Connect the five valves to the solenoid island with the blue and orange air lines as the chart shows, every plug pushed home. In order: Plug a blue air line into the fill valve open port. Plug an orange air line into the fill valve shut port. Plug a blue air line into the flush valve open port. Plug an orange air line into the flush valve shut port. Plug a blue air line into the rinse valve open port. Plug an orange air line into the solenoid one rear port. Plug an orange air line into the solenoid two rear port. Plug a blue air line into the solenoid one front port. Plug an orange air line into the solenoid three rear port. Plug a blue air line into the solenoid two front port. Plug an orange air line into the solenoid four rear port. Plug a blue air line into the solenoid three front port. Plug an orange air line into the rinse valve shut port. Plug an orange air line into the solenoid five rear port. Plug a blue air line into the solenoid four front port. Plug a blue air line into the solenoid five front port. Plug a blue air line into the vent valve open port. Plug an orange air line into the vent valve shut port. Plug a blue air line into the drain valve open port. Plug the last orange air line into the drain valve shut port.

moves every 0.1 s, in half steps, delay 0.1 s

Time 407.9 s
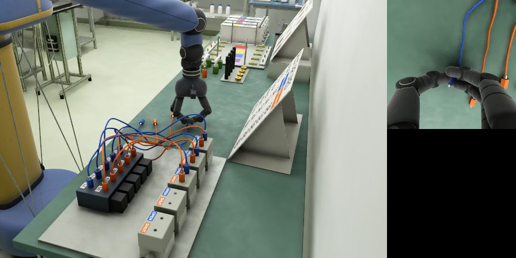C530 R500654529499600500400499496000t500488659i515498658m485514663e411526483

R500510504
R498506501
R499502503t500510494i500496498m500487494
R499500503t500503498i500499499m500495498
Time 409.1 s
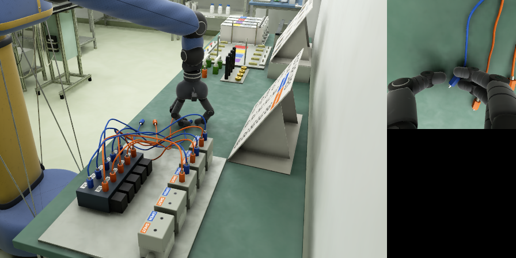C530 R500657530500600500400500496023t500476659i515519659m485525661e411528484

Ri500505501m500499499
hold
Ri500497501
R498496501
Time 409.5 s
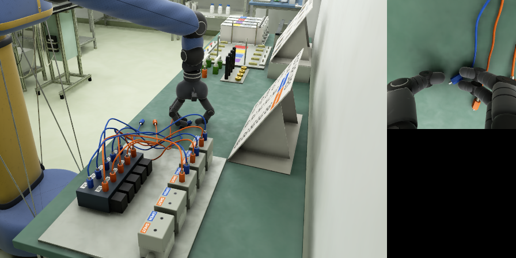C530 R500657530500600500400500496026t500476658i515524660m485525660e411528484

R499496498i500498500
hold
hold
hold
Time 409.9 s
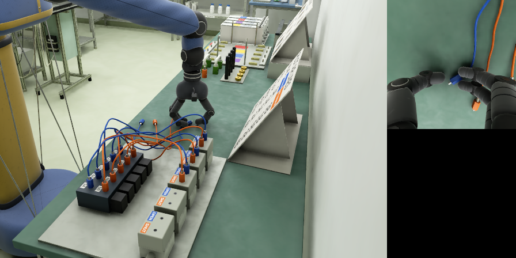C530 R500657529500600500400500496026t500476658i515523660m485525660e411528483

R496494502
R498488501
R498482501
R499478503500504500500
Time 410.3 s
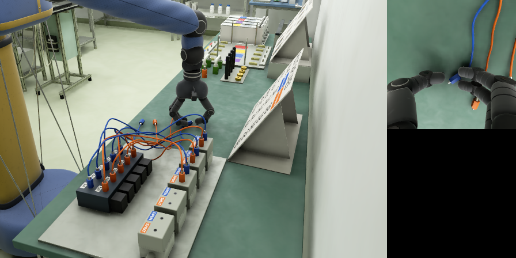C530 R500655529500600500400500496025t500476658i515523660m485525660e411527483

R496474502500518500500m500498500
R495474503500536500500
R492476502500554500500
R487480500500568500500e490512490
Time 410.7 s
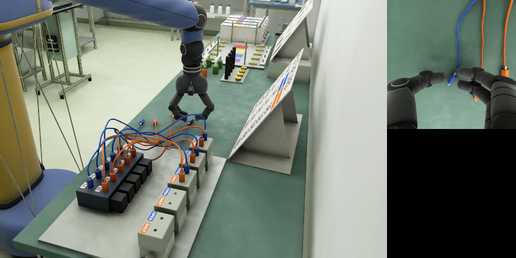C530 R500650529500600500402500521025t500476658i515523660m485523660e409527481

R485484501500566500500e490512490
R485486501500556500500e491514491
R488488502500538500500e494502494
R489490501500524500500e502492499
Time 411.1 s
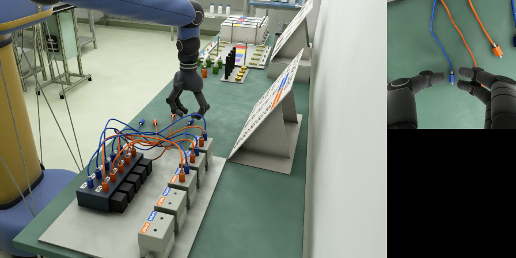C530 R497648529501600500419500559024t500476658i515523660m485523660e407528477

R492494502500512500500e503488501
R495496503500506500500e504486503
R496496502501504502500
hold
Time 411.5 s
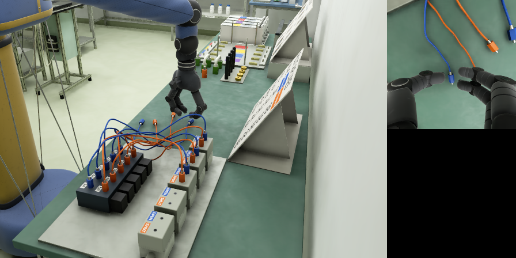C530 R496647529500600500423500564024t500476658i515523660m485523660e407525477

R498496501
hold
hold
hold
R502504508499492498500t500501500i500499500m500499500
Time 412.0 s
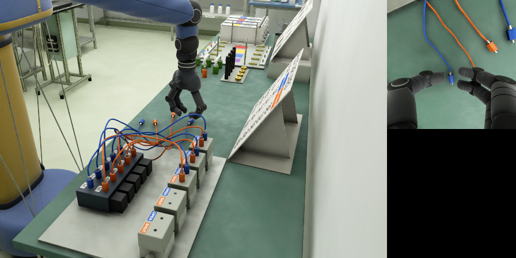C530 R496647529500600500423500564024t500476658i515523660m485523660e407525477

R507512512499482498500t500503499i500497499m500497499
R509516513498474501500t500501500i500499500m500499500
R509516513498472501500t500503499i500497499m500497499
R507520512499478498500t500500501i500501501m500501501
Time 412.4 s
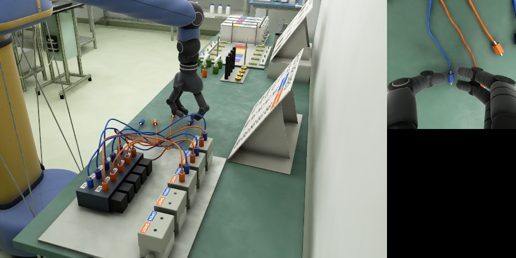C530 R498651531500600500414500550021t500478658i515521660m485521659e410525481

R504524507499486498500
R500522504500492500500
R500518504t500499500
R499510503
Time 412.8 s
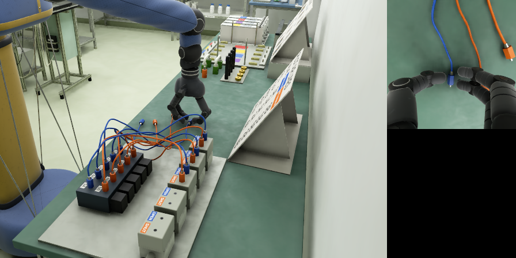C530 R499656532500600500410500544022t500478659i515521661m485522660e411528483

R497504504
hold
hold
Rt500505500i500495500m500495500
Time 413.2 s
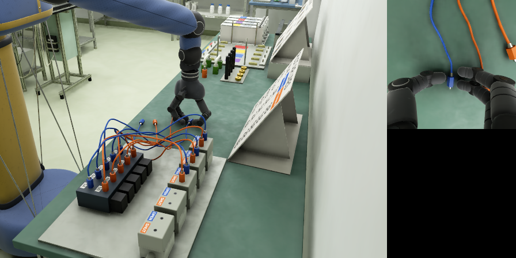C530 R499657532500600500410500544022t500477659i515522661m485522660e411528483

hold
Rt500505500i500494500m500495500
Rt500503500i500494500m500495500
Rt500503500i500494500m500495500
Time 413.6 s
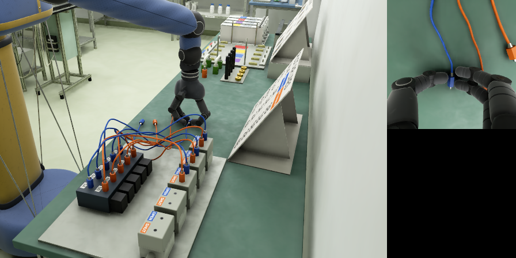C530 R499657532500600500410500544011t500483659i515515661m485516660e411528483

Rt500503500i500494500m500495500
R498498501t500504500i500494500m500494500
Rt500499499i500494499m500500499
Ri500494499
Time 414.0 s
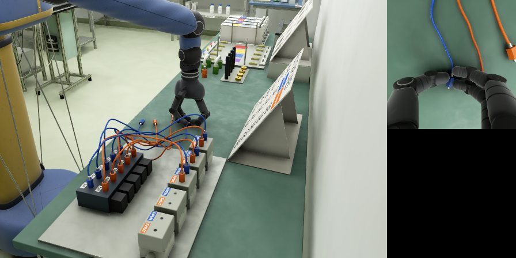C530 R499657532500600500410500544005t500484659i515509661m485513661e411528483

Rt500499499i500493499
R499496503t500505499i500498498m500496499
R499490503t500505499i500499498
R499484503
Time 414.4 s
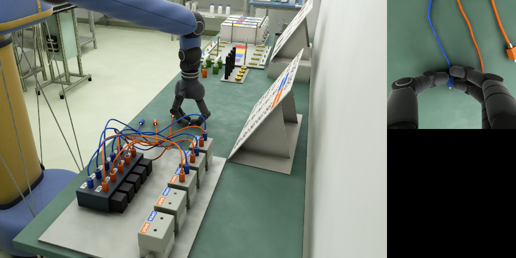C530 R499657532500600500410500544004t500484659i515507661m485513661e411528483

R497476504t500505498i500497498m500495498
R497472504
R498474501t500506497m500494497
R498480501i500496497
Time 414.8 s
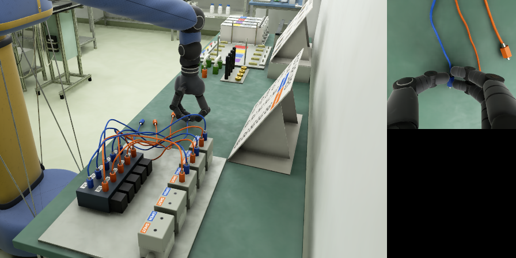C530 R499652532500600500410500544003t500484659i515507661m485513661e410526482

R499488503i500495497m500493497
R499492503t500507496
hold
Rt500508495i500494496m500492496
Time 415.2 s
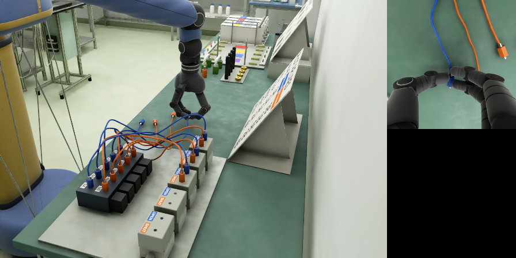C530 R499650532500600500410500544003t500484659i515507660m485513661e410525481

hold
Rt500509495m500491496
R498494501i500493496
R495476496502502495500t500510494m500491495
R492456489505506488500i500492496m500490495
R489434479508518482500t500511494
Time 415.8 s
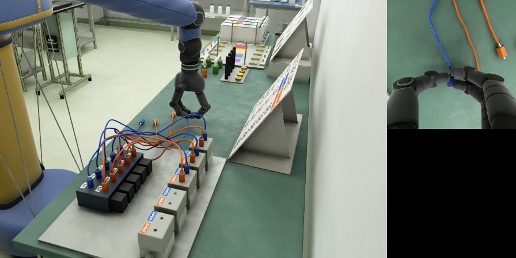C530 R498648531503600501411502545003t500484659i515507660m485513661e407523476

R486420474512532480500i500492495m500489494e434480420
R483410468518546479500t500512493i500491495e421484413
R484408466523558479500e407490409
R482416459528566480500t500513492i500491494m500488494e399500411
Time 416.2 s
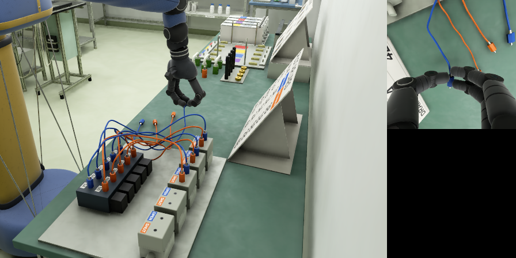C530 R496631525519598507427509568002t500485659i515506660m485513661e389518458

R482424455533570482500
R480436451537572484500t500514491i500490493m500487493
R479446445541574487500
R478454443546574489500
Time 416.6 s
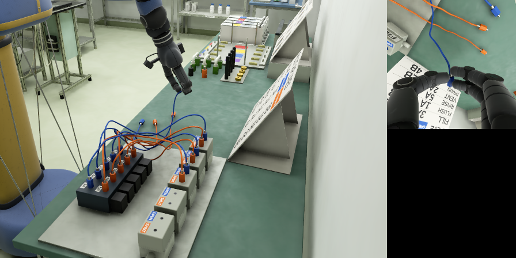C530 R492615515538592515473496596002t500485659i515506660m485512661e367521442

R477460442550574491500t500515490i500489493m500486492e385528444
R477466442553572494500e390524453
R479472441556572494500t500516490i500488493m500485492e391526459
R478476439560570497500e395528466
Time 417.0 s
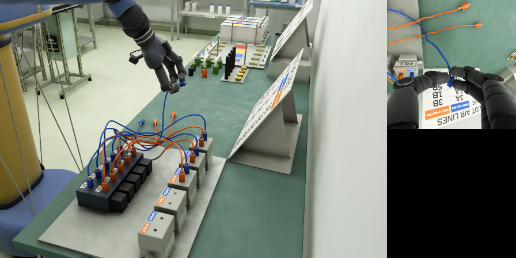C530 R488607502553582521525461589002t500485659i515506660m485512661e344526432

R478478439563566498500t500517489i500488492e398524471
R480480438565564499500t500518489i500487492m500484491
R482482437566562500500
R482484434568558499500t500519487i500486491m500483490
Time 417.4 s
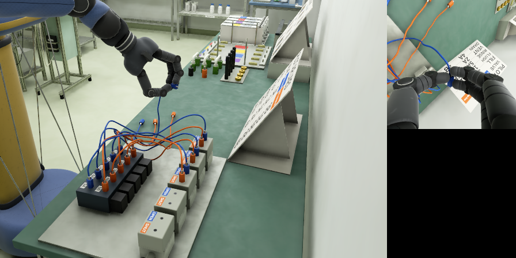C530 R484603488566571527559430541002t500485660i515506660m485512661e324530427

R484486433571554500500
R483490432573550501500
R485490431575548500500e431508494
R486494428577544499500e441504496
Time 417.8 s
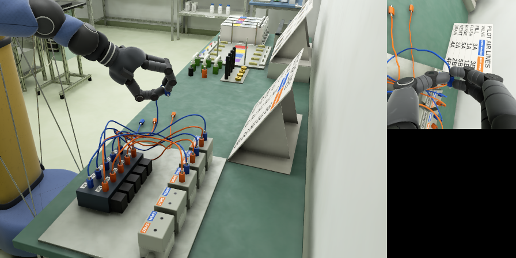C530 R481600474576556531564427476001t500485660i515505660m485512661e307532425

R488496424577538499500e452512499
R491500421576532497500
R494504414575528496500
R496508409571522493500
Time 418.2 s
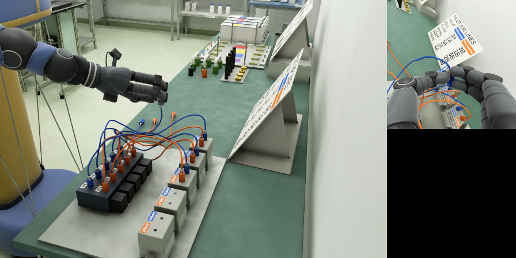C530 R480599457586537535550456425001t500485660i515505660m485512661e298535426

R499512402566516491500
R505516397555510488500
R512524393542508486500e533566519
R519532389526504486500e551570522
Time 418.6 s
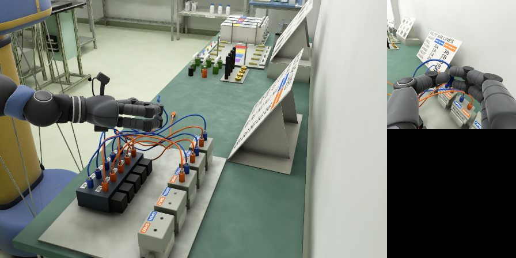C530 R480601435591515538540492408001t500485660i515505660m485512661e300545428

R526538393512502484500e565584531
R531550406506502485500e576602543
R534560425505502488500e583606553
R532570462e578590551
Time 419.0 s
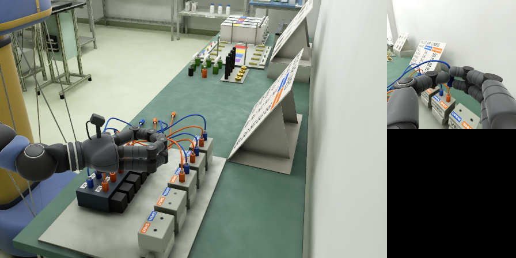C530 R486610412592502539539498408001t500485660i515504660m485512661e314563435

R528566496
R516550509
R507530508
R502516504
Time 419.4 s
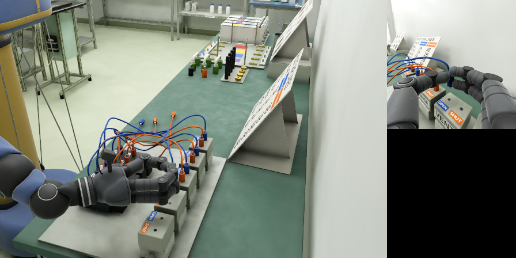C530 R490623409592500538538498408001t500485660i515504660m485512661e322571441

R503508505
hold
R499500503
hold
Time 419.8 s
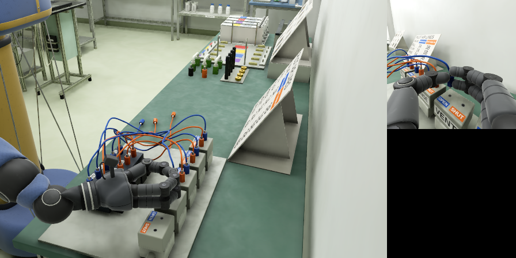C530 R491625409592500538538498408001t500485660i515504660m485512661e323572441

hold
hold
hold
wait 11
R494508501497500495500
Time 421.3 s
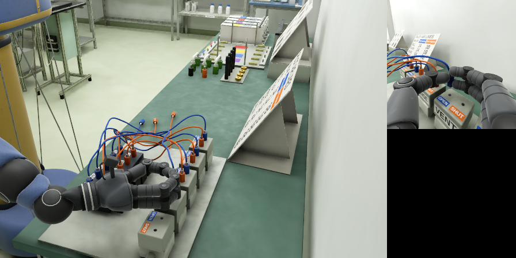C530 R491625409593500538538498407001t500485660i515504660m485512661e323572441

R488520500496500493500
R492518502497500495500
R502506504
R507502508
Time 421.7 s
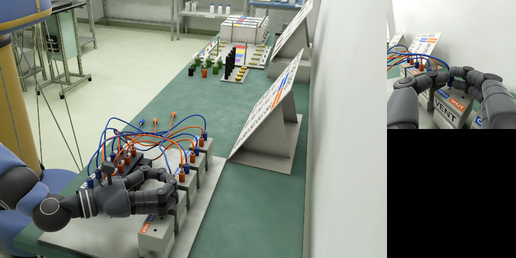C530 R490629409592498538538495408001t500485660i515504660m485512661e325575443

R507500508
R503500505
R500504504
R499508503
